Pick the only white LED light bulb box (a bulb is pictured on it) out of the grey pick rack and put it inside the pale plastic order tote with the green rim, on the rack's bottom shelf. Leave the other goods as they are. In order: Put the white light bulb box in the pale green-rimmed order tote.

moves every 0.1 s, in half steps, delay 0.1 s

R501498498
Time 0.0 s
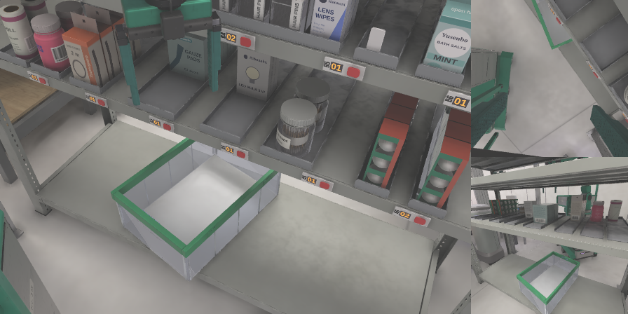C545 R477615407500600500595500531128e387519367

R508496493502502505500
R516492486504506513500
R525492482506512519500
R526492484507514522500
R528494485509514522500
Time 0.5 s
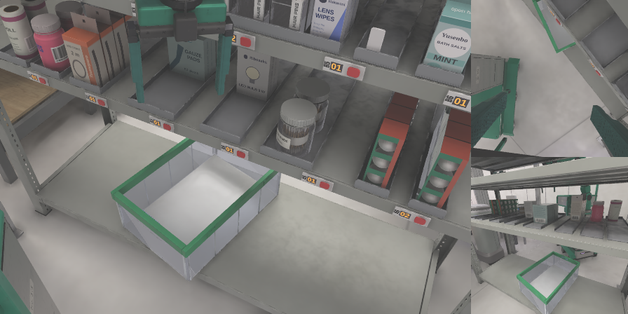C545 R481614405491600503596508526128e394521366

R529494488511514522500e590534465
R529494497519516516500e582534455
R527494509525520513500
R524494519528522510500
R524504533537526508500
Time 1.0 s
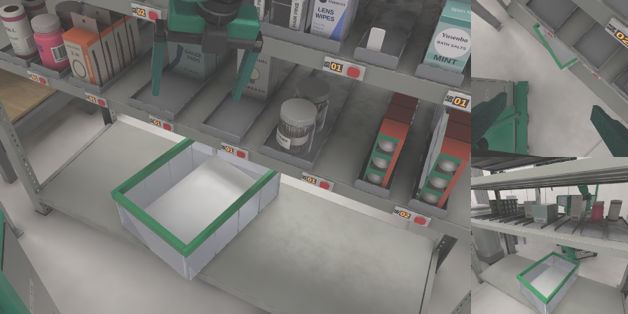C545 R487613404479596516597519515128e415529353

R519514546544528502500e507506470
R513524558548530498500
R506530571549532496500
R503536573549534492500
R501540572547534488500
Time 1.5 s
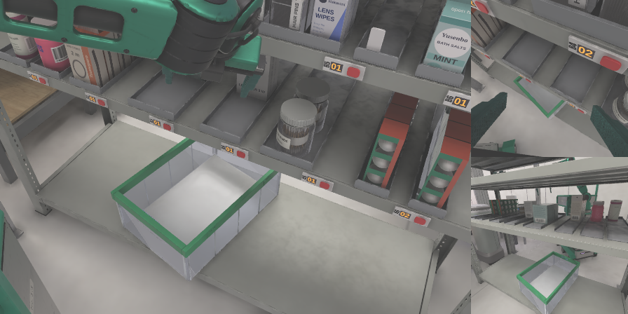C545 R491618419488581558598518495128e417531342

R503540572543534482500
R514542568539536477500
R527542575536536474500
R541546582536534474500
R551544589531530475500e573540529
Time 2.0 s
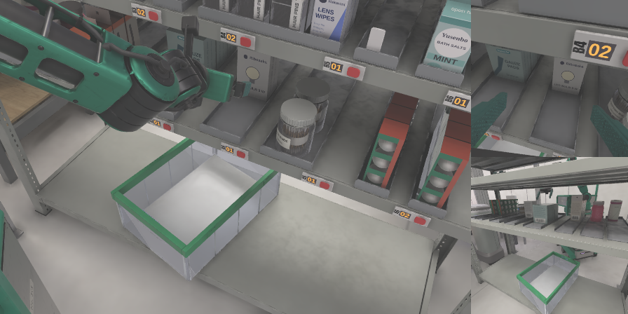C545 R495629439522553582595507470128e413528344

R556540592524524479500e585554535
R555534589517516484500
R552528574509508491500
R539518556503504495500
R525512538
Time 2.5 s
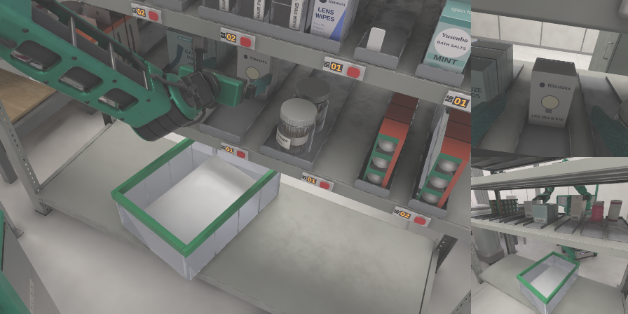C545 R509638461540535585590501457128e432540349

R510506519
hold
R501500498
R501500498
hold
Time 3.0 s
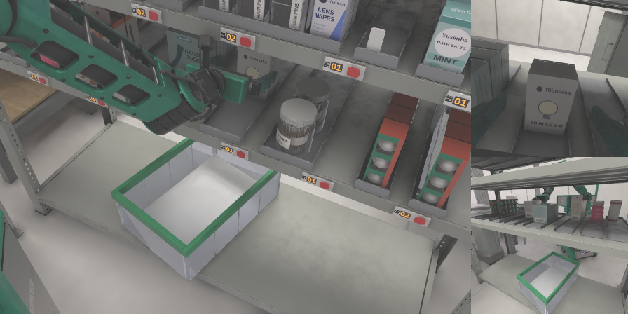C545 R511639465541535584590500456128e435543353

hold
R502498496
hold
hold
hold
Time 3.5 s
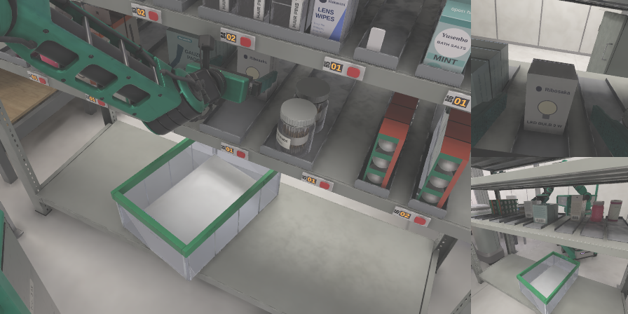C545 R511639465541535584590500456128e435543353

R510506512
R518514527
R524522544
R528522550
R527522552
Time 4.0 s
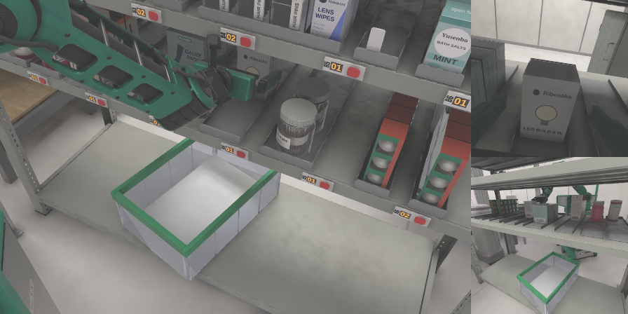C545 R515643472541535585590500457128e439546356

R525518547
R519514537e525532533
R514510525e519526528
R508504511
hold
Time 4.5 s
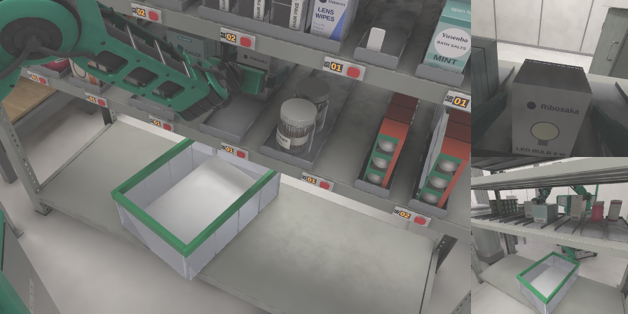C545 R520647482541535585590500457128e445554362

hold
R502498496501500498496
hold
hold
R501498498502500501496
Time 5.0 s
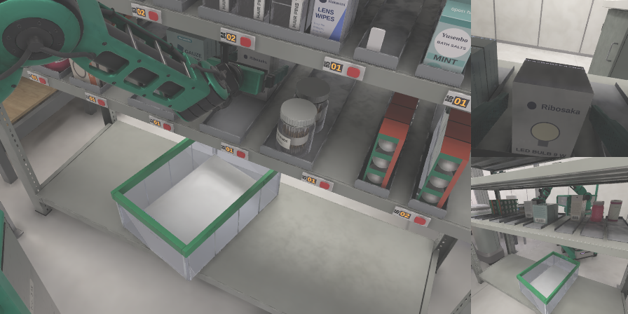C545 R520647482541534585590499456124e446554363

hold
R501498498500500500496
hold
R501498498500500500496
hold
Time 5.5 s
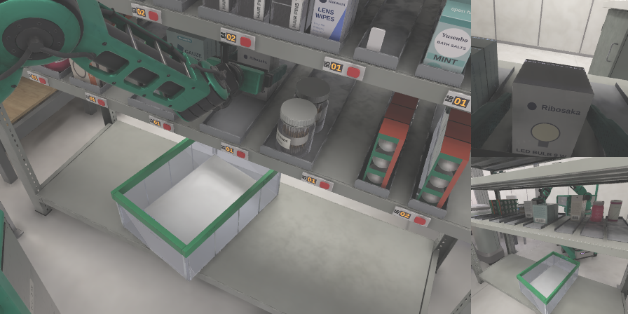C545 R520647483541534585590500456111e446554363

R501500498500500500496
hold
R501498498500500500496
hold
R501498498500500500496
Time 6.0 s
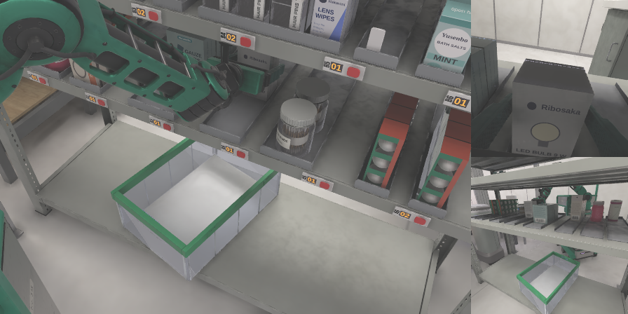C545 R520647483541534585590500456104e446554363

hold
R499498497500500500496
hold
R502500496500500500496
hold
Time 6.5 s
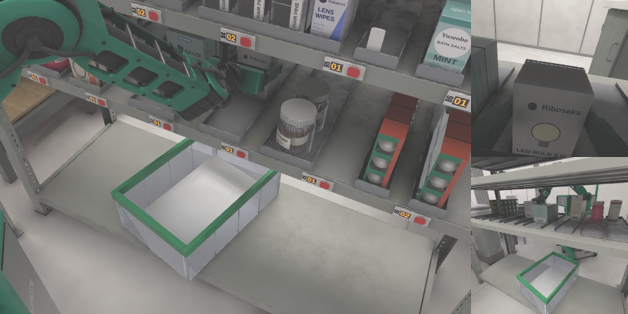C545 R520647483541534585590499456091e446554363

R501498498502500501496
hold
R501498498500500500496
hold
R501500498500500500496
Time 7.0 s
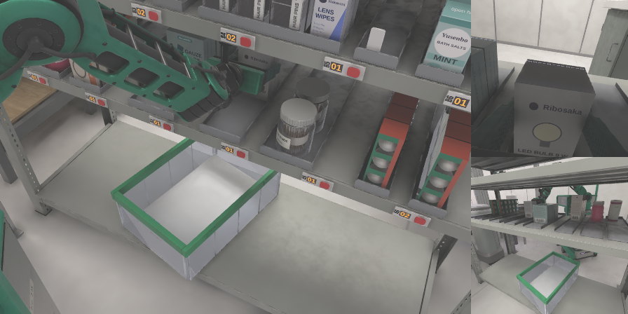C545 R520647483541534585590500456084e446554363

hold
R501500498500500500496
hold
hold
R500484496503500499500
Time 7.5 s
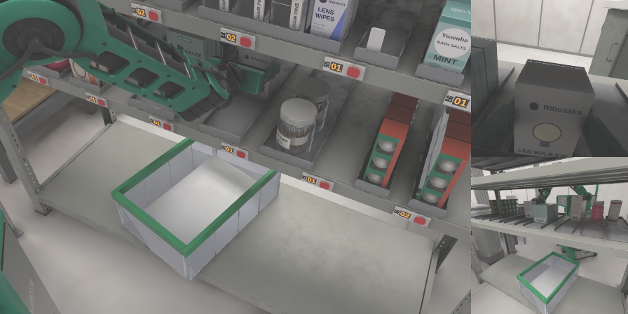C545 R520647483541534585590500456083e446554363

R497468492505500498500
R492460480506500497500
R486466470
R487474469504500497500
R488484476
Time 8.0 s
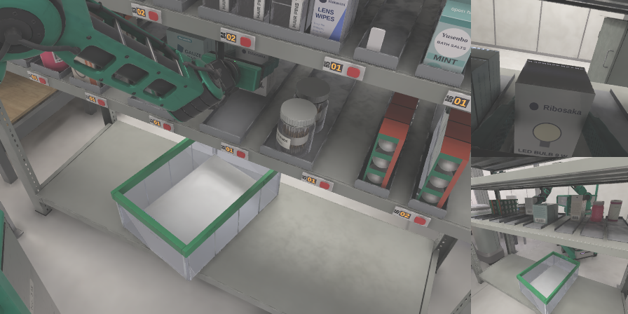C545 R518640479542531586590500456083e443550360

R496492482503500499500
R499496493
hold
hold
R490498479
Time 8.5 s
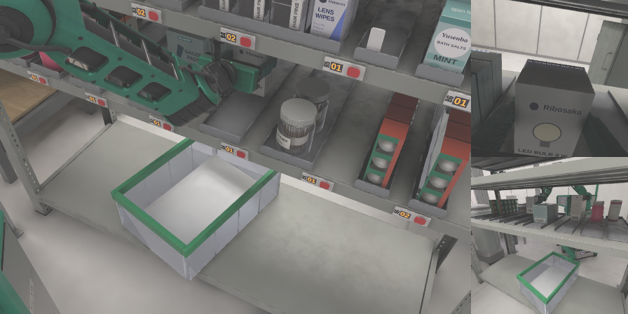C545 R517639476542529586590500456083e441549358

R478494455
R465486432501502503500
R453478422501502507500e457460471
R444472412499504511500e442450468
R442472407498506512500
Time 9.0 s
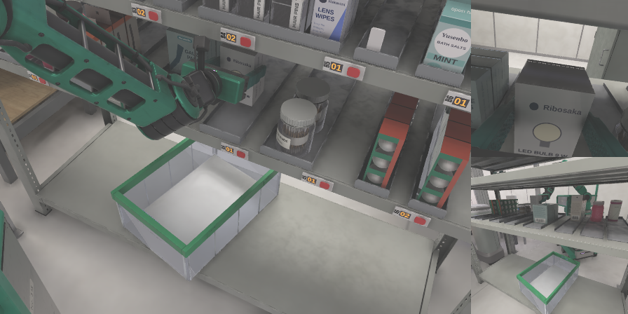C545 R508636462543530585589502455083e435543351

R439474405499508515500
R437480404499510520500
R437490404499512524500
R440506403498516530500
R446530409499520538500
